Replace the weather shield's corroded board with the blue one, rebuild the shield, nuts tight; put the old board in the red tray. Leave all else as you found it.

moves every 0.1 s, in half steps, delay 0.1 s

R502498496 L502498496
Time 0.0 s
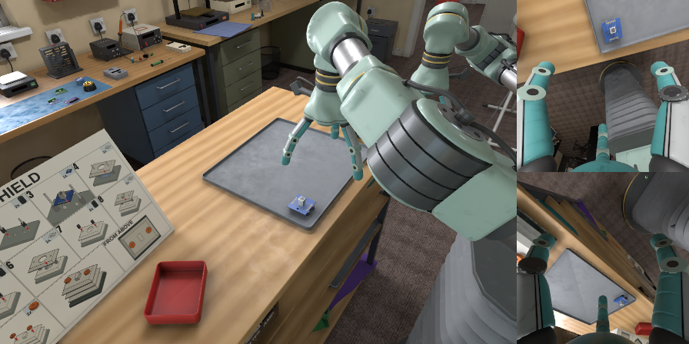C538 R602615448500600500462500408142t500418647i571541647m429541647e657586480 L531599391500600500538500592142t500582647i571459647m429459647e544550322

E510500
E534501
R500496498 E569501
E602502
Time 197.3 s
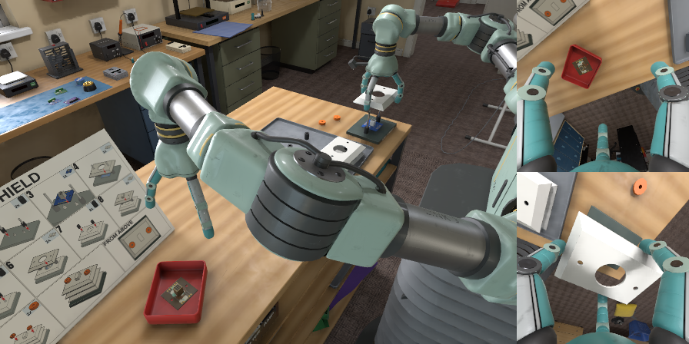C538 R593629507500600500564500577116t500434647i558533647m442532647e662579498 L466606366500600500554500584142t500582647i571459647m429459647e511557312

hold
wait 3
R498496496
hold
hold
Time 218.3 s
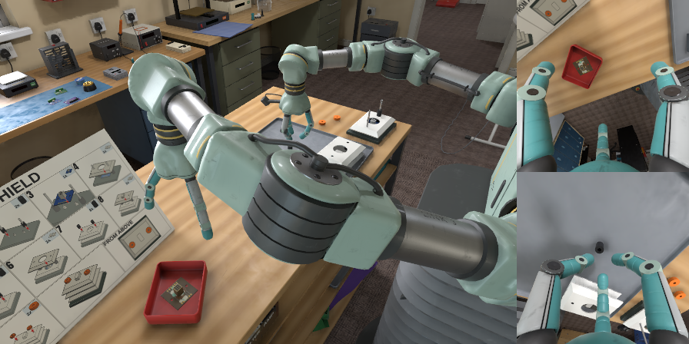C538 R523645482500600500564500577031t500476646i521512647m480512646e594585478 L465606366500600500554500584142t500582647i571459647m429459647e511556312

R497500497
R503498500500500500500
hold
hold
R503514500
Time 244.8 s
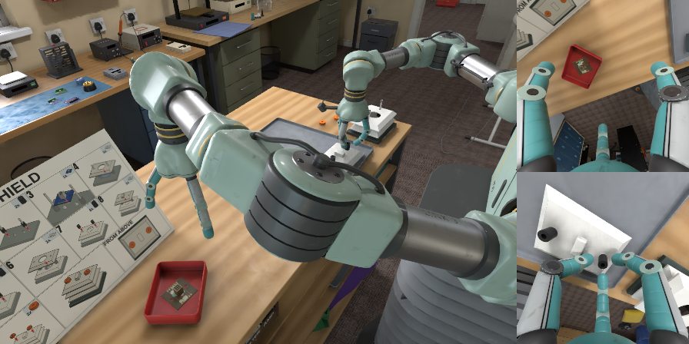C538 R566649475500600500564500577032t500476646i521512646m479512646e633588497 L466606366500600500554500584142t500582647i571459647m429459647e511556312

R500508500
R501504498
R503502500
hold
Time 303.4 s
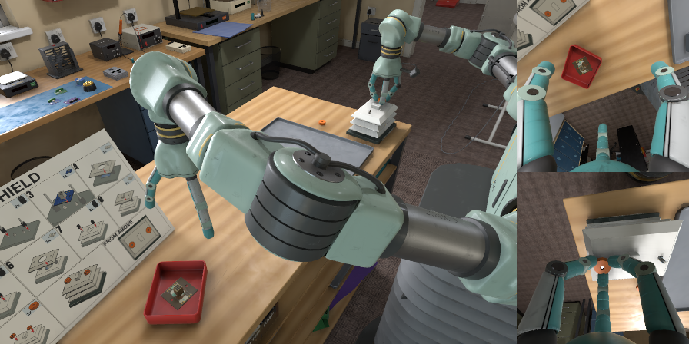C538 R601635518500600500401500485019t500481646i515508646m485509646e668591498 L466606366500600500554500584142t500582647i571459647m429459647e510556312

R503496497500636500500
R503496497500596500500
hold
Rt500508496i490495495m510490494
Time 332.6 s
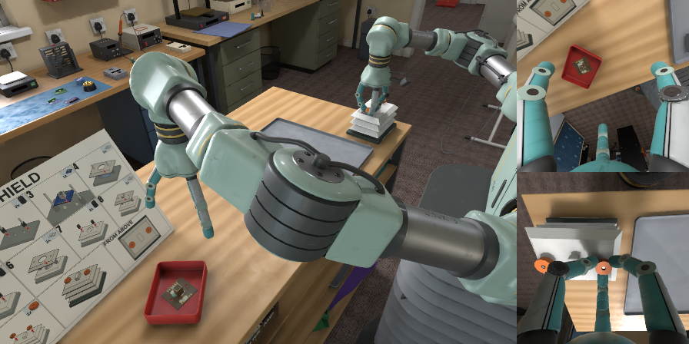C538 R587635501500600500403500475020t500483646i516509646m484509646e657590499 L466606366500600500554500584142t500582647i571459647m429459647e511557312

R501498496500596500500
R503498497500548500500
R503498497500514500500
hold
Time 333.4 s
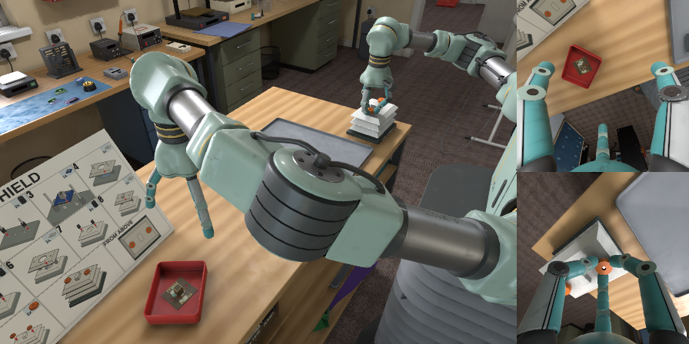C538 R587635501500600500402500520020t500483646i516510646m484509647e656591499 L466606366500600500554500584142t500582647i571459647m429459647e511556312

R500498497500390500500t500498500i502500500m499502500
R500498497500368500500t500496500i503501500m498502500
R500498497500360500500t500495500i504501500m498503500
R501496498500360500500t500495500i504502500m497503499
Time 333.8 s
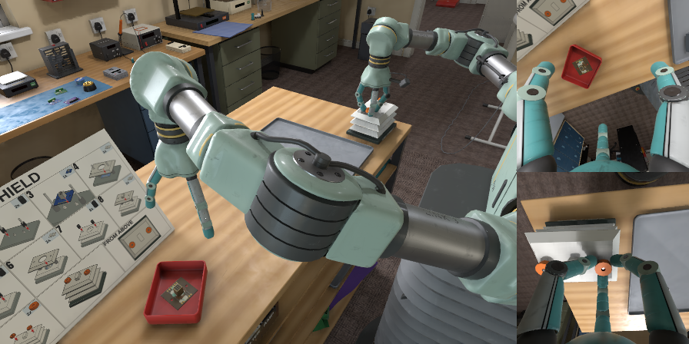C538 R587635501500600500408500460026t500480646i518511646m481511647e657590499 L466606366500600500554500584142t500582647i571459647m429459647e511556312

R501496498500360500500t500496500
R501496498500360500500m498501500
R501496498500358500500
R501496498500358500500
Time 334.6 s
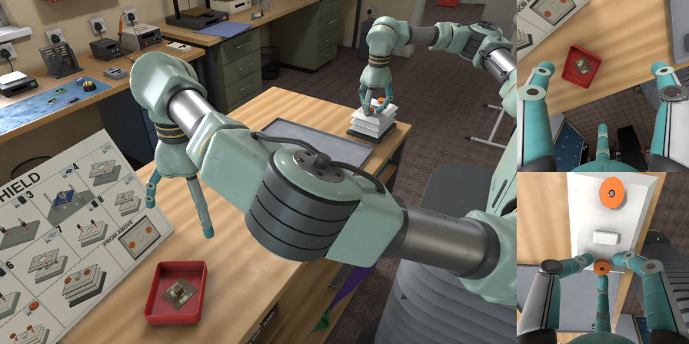C538 R587635501500600500563500422034t500475646i522513646m478513647e658583499 L466606366500600500554500584142t500582647i571459647m429459647e511557312

R501496496499360502500
R500496497500360500500
R500496500500358500500
R500498500500358500500
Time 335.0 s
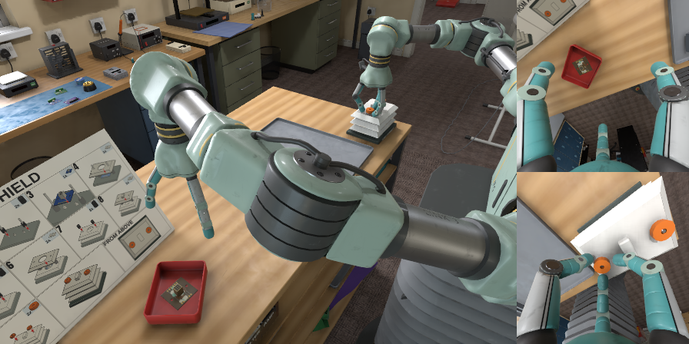C538 R587635500500600500599500486034t500475646i521513646m478513647e658581498 L466606366500600500554500584142t500582647i571459647m429459647e511556312

R501498498500358500500
R500498497500358500500
R503498497500360500500
R503496497500360500500e495478496
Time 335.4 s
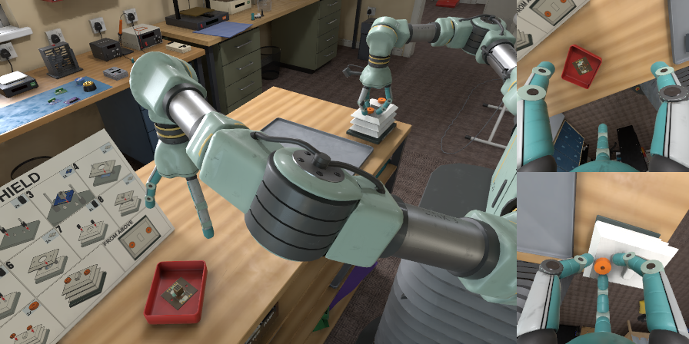C538 R587635500500600500567500574034t500475646i522513646m478513647e658578498 L466606366500600500554500584142t500582647i571459647m429459647e511557312

R503496497500360500500
R501496498500358500500
R501496498500358500500
R500496497500358500500
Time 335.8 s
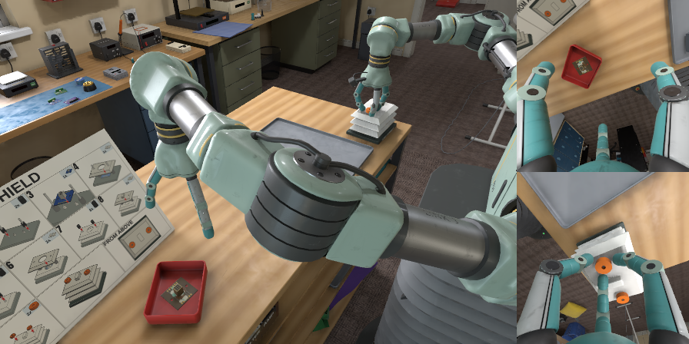C538 R587635500500600500498500600034t500475646i522513646m478513647e658576497 L466606366500600500554500584142t500582647i571459647m429459647e511557312

R501496498500366500500
R501498498500406500500
hold
hold
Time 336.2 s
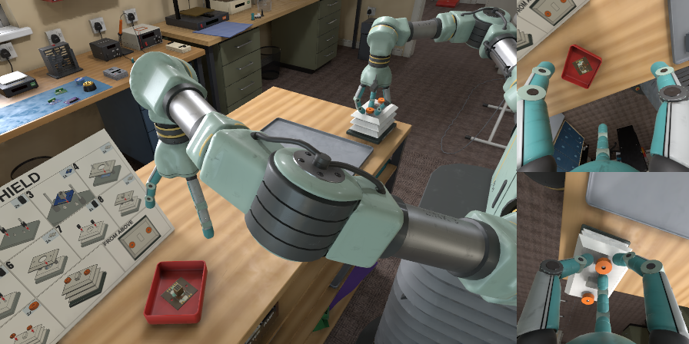C538 R587635501500600500431500573034t500475646i522513646m478513647e658574497 L466606366500600500554500584142t500582647i571459647m429459647e511557312

hold
R501498498500500500500
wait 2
R501496498500502500500t500503500i497498500m504498500
R503496497500504500500t500504500
R503496497500506500500i496498500m504497500
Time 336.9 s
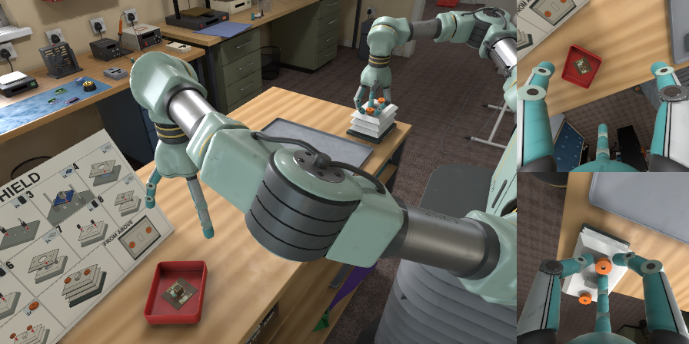C538 R587635501500600500431500572033t500476646i521512646m479512647e658574497 L466606366500600500554500584142t500582647i571459647m429459647e511557312

R503496497500506500500t500504500i496498500m504497500
R501496498500508500500t500504500i496498500m504497500
R500498497500516500500i496498500m505498500
R500498497500556500500t500504501i501500500m501500500
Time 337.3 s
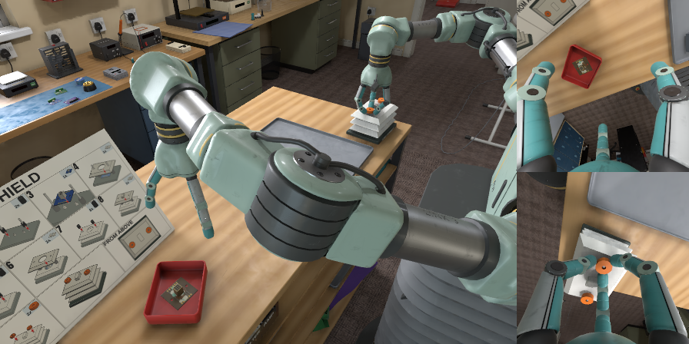C538 R587635501500600500434500576022t500481646i517510647m484509647e658574497 L466606366500600500554500584142t500582647i571459647m429459647e511557312

R500498497500598500500t500502499i496498498m505497498
R501498498500630500500t500506497i490495495m510494494
R500498500500640500500t500509494i485492492m515490491
R500498500500644500500t500510495m514491492
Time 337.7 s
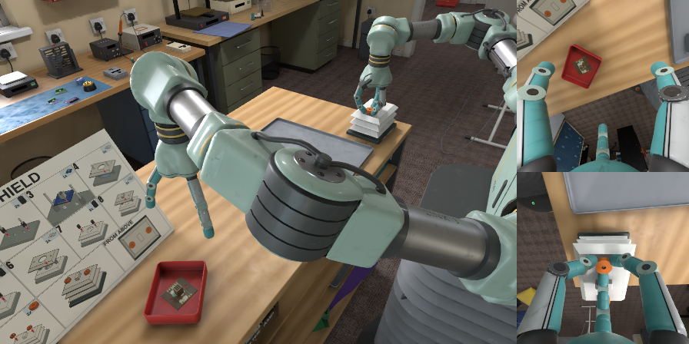C538 R587635500500600500476500597021t500482646i517509646m485509647e658575497 L466606366500600500554500584142t500582647i571459647m429459647e511557312

R501496498502644501500i486494493m513492493
R501496498502644501500m513493493
R501496498500642500500i487494494
R501496498500644500500
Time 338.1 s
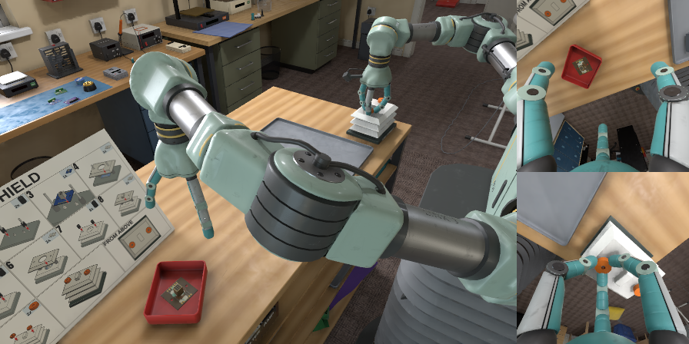C538 R587635500500600500568500573019t500482646i516509646m485507646e658579498 L466606366500600500554500584142t500582647i571459647m429459647e511557312

R501496498500644500500e493508502
R501496498500644500500
R501496498500642500500
R503496500500642500500
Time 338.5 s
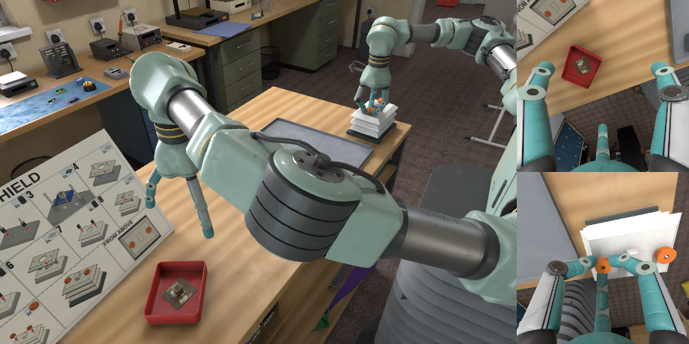C538 R587635500500600500600500506019t500482646i516509646m485507646e658580498 L466606366500600500554500584142t500582647i571459647m429459647e511556312

R503496500500644500500
R503496500500644500500
R504496498500644500500
R504496498500642500500
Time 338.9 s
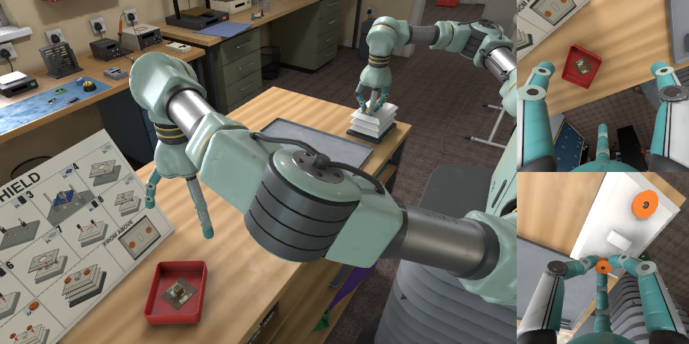C538 R587635500499600500560500420019t500482646i516509646m485507646e658584499 L466606366500600500554500584142t500582647i571459647m429459647e511557312

R504496498498644499500
R503496497498644499500
R503496497498644499500
R503496497500642500500m515494493
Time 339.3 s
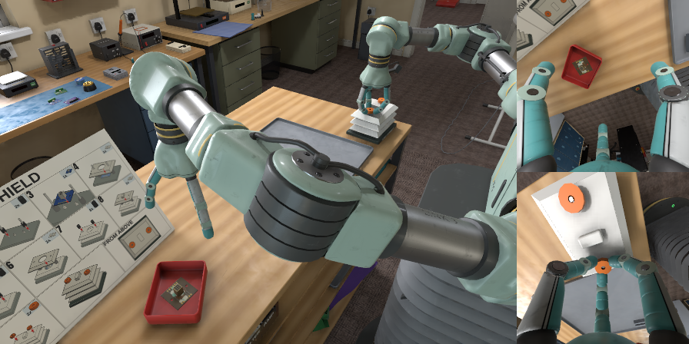C538 R587635501500600500487500401019t500483646i516509646m484507646e657586499 L466606366500600500554500584142t500582647i571459647m429459647e511556312

R503496497500642500500
R503496497500642500500e489510501
R501498496500644500500
R501498496500644500500
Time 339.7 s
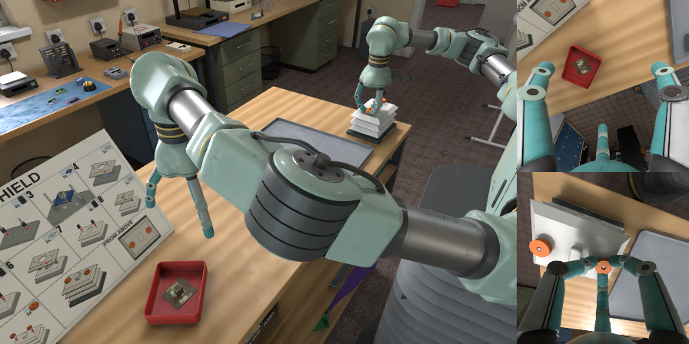C538 R587635501500600500416500446019t500483646i516509646m485508646e657589499 L466606366500600500554500584142t500582647i571459647m429459647e511557312

R501498496500636500500
R501498496500594500500
hold
R501496496500512500500
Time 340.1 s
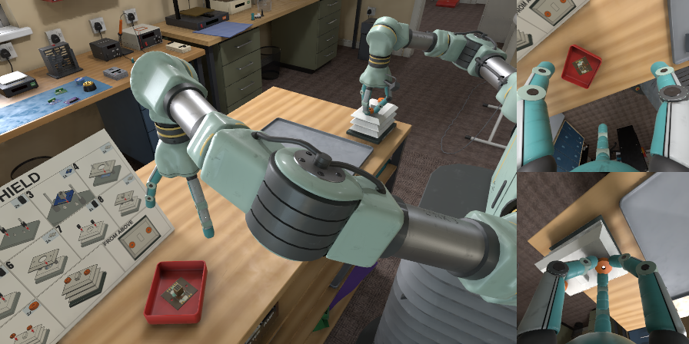C538 R587635501500600500403500526019t500483646i516509646m485508646e656592499 L466606366500600500554500584142t500582647i571459647m429459647e511557312

hold
hold
R500498497500500500500
R500496497500492500500t500505498i493496497m507496497
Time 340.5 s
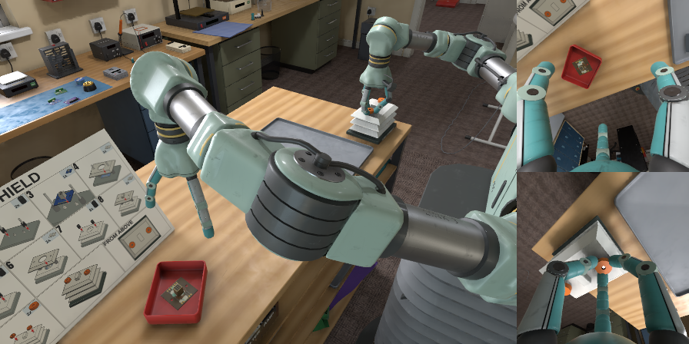C538 R587635501500600500404500528019t500483646i516509646m485508646e656592499 L466606366500600500554500584142t500582647i571459647m429459647e511557312

R500496497500476500500t500501500i499500500m501500500
R500496497500444500500t500499500i501501500m499501500
R500498497500408500500t500497500i503501500m498502500
R503498497500378500500t500496499i504501499m498503499
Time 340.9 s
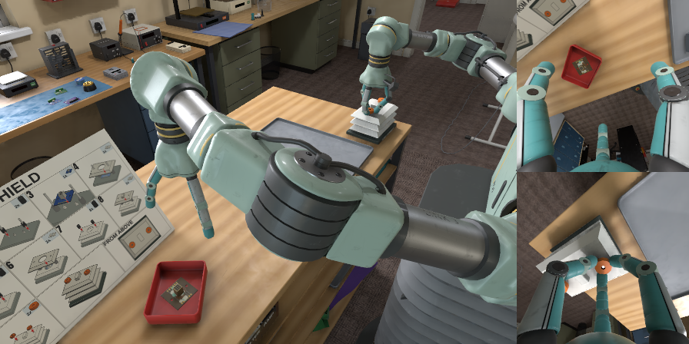C538 R587635501500600500401500515022t500481646i517510647m483508647e656591499 L466606366500600500554500584142t500582647i571459647m429459647e511557312

R501498498500364500500t500495500i504502500m496504499
R503496497500360500500
R501496498500358500500
R501496498500358500500
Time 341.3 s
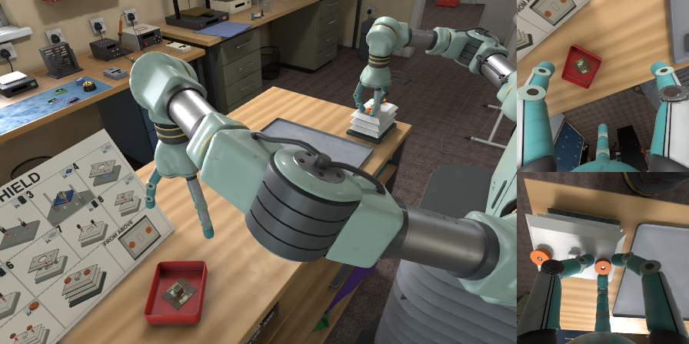C538 R587635501500600500426500433032t500476646i521512646m479512646e657588499 L466606366500600500554500584142t500582647i571459647m429459647e511557312

R501496498500358500500t500499500
R500496497502360501500
R501498496500360500500i501500500
R503498497500358500500
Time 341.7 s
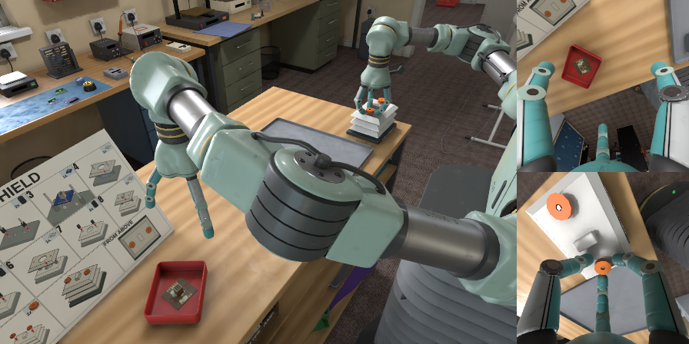C538 R587635501500600500492500400033t500475646i521512646m478512646e657585499 L466606366500600500554500584142t500582647i571459647m429459647e511557312

R503498497500358500500
R501498498500358500500
R501496498500360500500
R500496500500360500500
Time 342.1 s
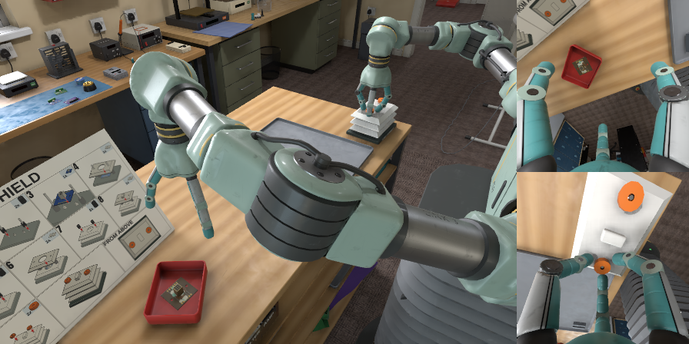C538 R587635500500600500578500438034t500475646i522512646m478512646e657582499 L466606366500600500554500584142t500582647i571459647m429459647e511557312

R501496498499360502500
R501498498499358502500
R501498498500358500500e497480497
R501496498502358501500
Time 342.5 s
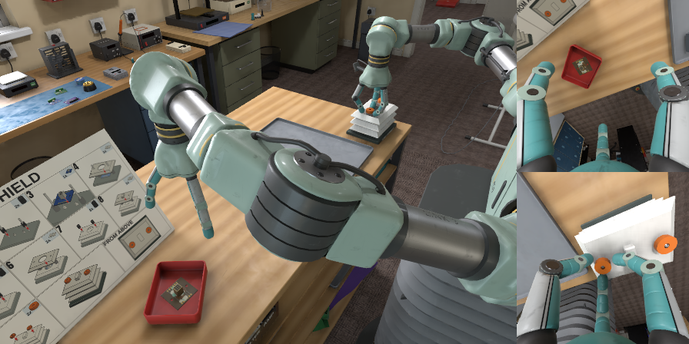C538 R587635500500600500600500508034t500475646i521512646m478512646e658580498 L466606366500600500554500584142t500582647i571459647m429459647e511557312

R501496496502358501500
R501496496500360500500
R503498497500360500500
R501498498500360500500
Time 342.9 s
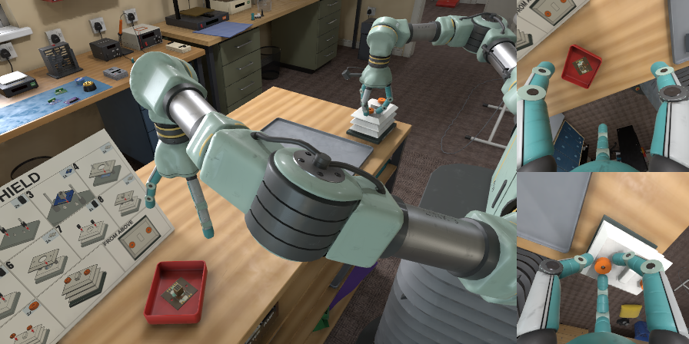C538 R587635500500600500550500587034t500475646i522512646m478512646e658577498 L466606366500600500554500584142t500582647i571459647m429459647e511557312

R501498498500358500500
R501496498500358500500
R501496498500358500500
R501498498500384500500
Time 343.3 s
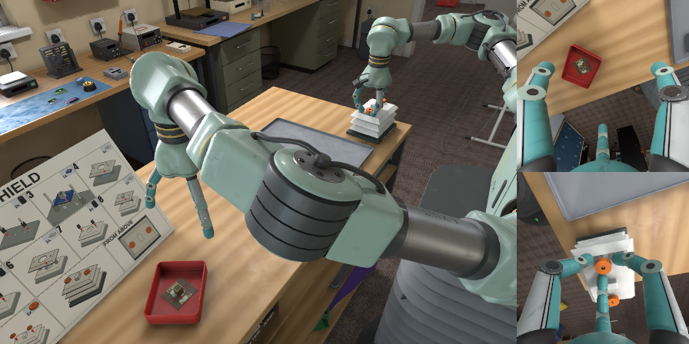C538 R587635500500600500476500597033t500475646i522512646m478512646e658575497 L466606366500600500554500584142t500582647i571459647m429459647e511557312

R501498498500430500500
hold
hold
hold
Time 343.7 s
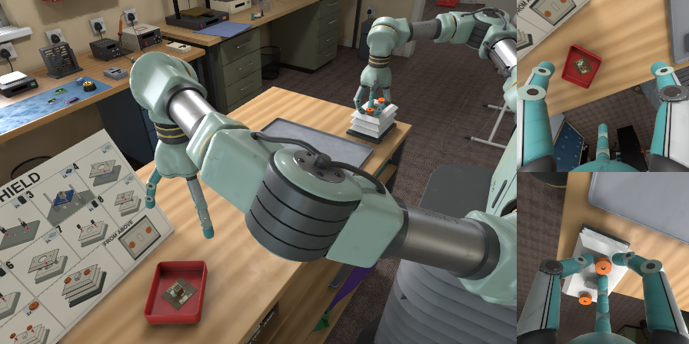C538 R587635501500600500431500572033t500475646i522512646m478512646e658574497 L466606366500600500554500584142t500582647i571459647m429459647e511557312

R501496498500502500500t500503501i497499501m503499501
R503498497500504500500t500504501i496498501
R501498498500506500500t500504500i496498500m504498500
R501498498500506500500t500506500i495497500m505497500
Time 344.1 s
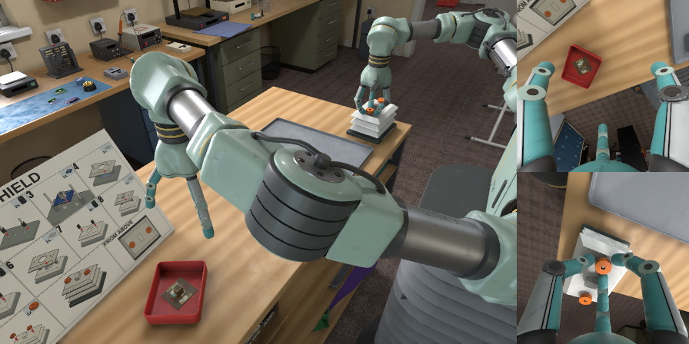C538 R587635501500600500432500573028t500478647i519511647m480511647e658574497 L466606366500600500554500584142t500582647i571459647m429459647e511557312

R501496498500508500500t500506500i495497500m505497500
R501496498500518500500t500505500i495497500m504497500
R501496498500556500500t500502499i496498498m503498499
R501498498500600500500t500506497i491495495m508495496
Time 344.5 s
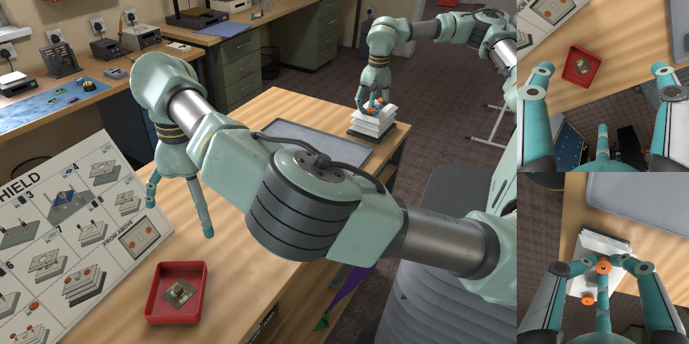C538 R587635501500600500442500582022t500482648i517509648m483510648e658575497 L466606366500600500554500584142t500582647i571459647m429459647e511557312

R501498498500630500500t500510495i486493492m513493493
R501496498500640500500t500512494i484492491m514492492e493506502
R500496497500642500500
R500496497503644500500i485493492m512493493
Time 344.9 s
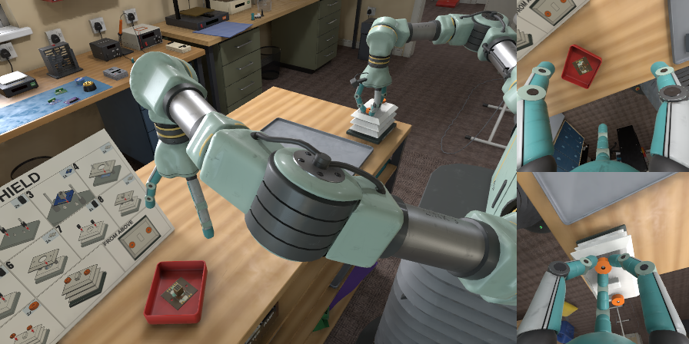C538 R587635500500600499520501598019t500483647i516508647m485509646e658576498 L466606366500600500554500584142t500582647i571459647m429459647e511556312

R501496498503644500500
R501496498500644500500
R501496498500642500500
R501496498500642500500
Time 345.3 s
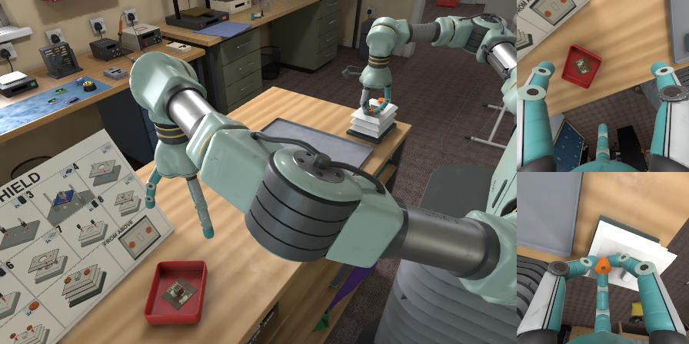C538 R587635500500600500588500547019t500483646i516509647m485509646e658579498 L466606366500600500554500584142t500582647i571459647m429459647e511557312

R501496498500644500500
R501496498500644500500
R503496497500644500500
R503496497500642500500
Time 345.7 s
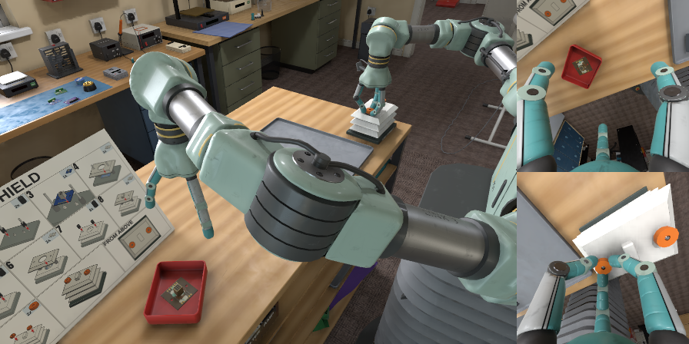C538 R587635500500600500596500473019t500483646i516509647m485509646e658581498 L466606366500600500554500584142t500582647i571459647m429459647e511557312

R503496497500644500500
R503496497500644500500
R503496497500644500500e492506501
R503496497500642500500
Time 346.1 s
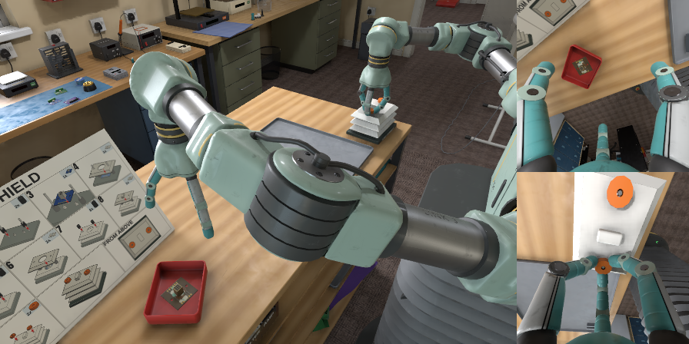C538 R587635501499600500541500409019t500483646i516509647m484508646e658584499 L466606366500600500554500584142t500582647i571459647m429459647e511556312

R503496497500642500500
R503496497498642499500
R503496497498644499500
R503496497500644500500
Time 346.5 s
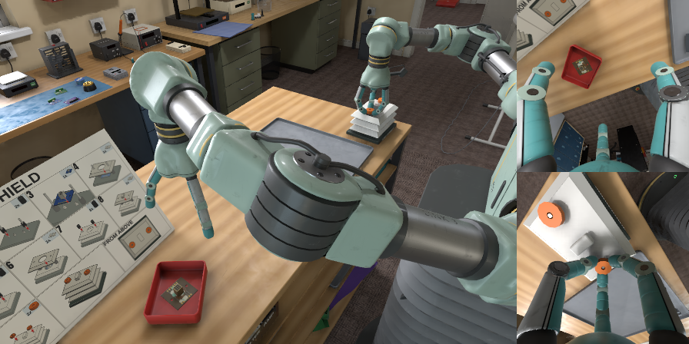C538 R587635501500600500457500410019t500483646i515509647m484508646e657586499 L466606366500600500554500584142t500582647i571459647m429459647e511557312

R501496496500644500500
R501496496500642500500
R500496497500642500500i486491492m514494493
R500496497500634500500
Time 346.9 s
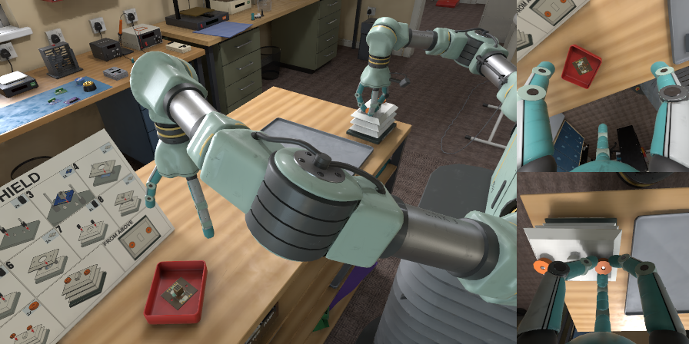C538 R587635501500600500401500486019t500483646i516509647m484509646e656590499 L466606366500600500554500584142t500582647i571459647m429459647e511557312

R500494497500594500500
R500494497500548500500
hold
hold
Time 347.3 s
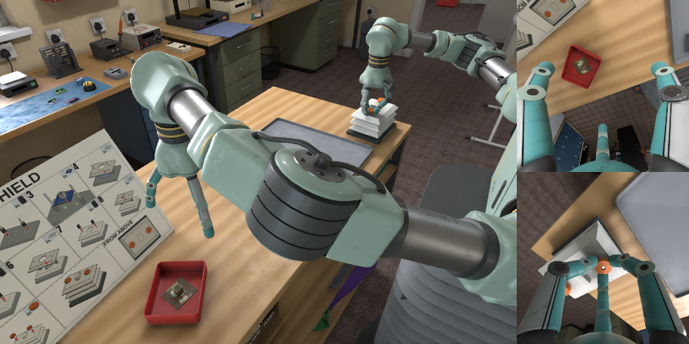C538 R587635501500600500404500528019t500483646i516508647m485509646e656592499 L466606366500600500554500584142t500582647i571459647m429459647e511557312

hold
R501496496500484500500t500505498i492496497m507497497
R501496496500464500500t500501500i499500500m501500500
R501496496500426500500t500499500i501501500m499501500
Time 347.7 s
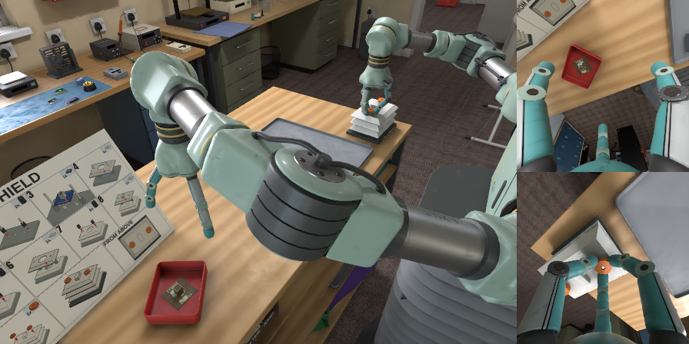C538 R587635501500600500402500520021t500482647i516509647m484509647e656591499 L466606366500600500554500584142t500582647i571459647m429459647e511557312

R501496498500392500500t500497500i503501500m498502500
R501498498500368500500t500496499i504501499m498502499
R501498498500360500500t500494499i505502499m496503499
R501498498500358500500t500496500m497502500
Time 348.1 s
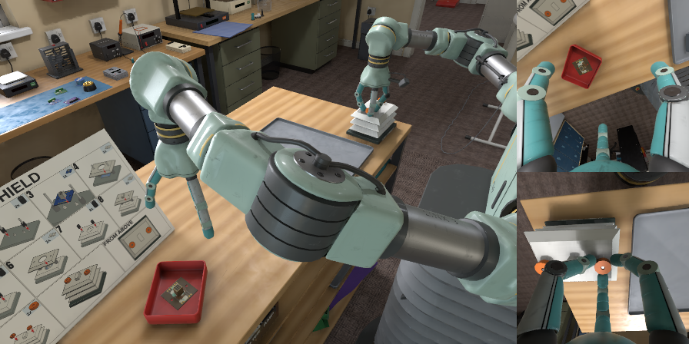C538 R587635501500600500413500450028t500478646i520511646m481511646e656589499 L466606366500600500554500584142t500582647i571459647m429459647e511557312

R503498497500358500500
R503496497500360500500
R503496497502360501500m499500500
R501496498500360500500
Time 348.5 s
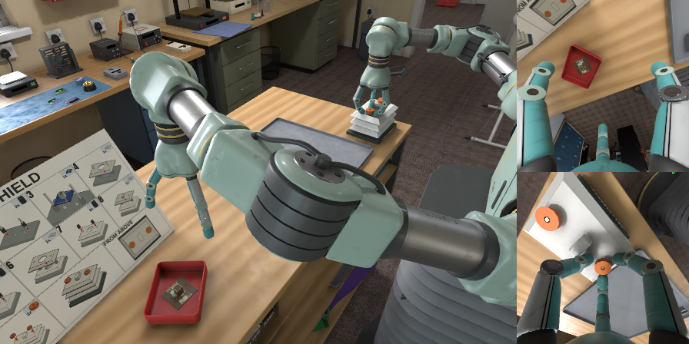C538 R587635501500600500471500404033t500475647i522512646m479512646e657586499 L466606366500600500554500584142t500582647i571459647m429459647e511557312

R501496498500358500500
R501498498500358500500
R501498498500358500500
R503498497500360500500
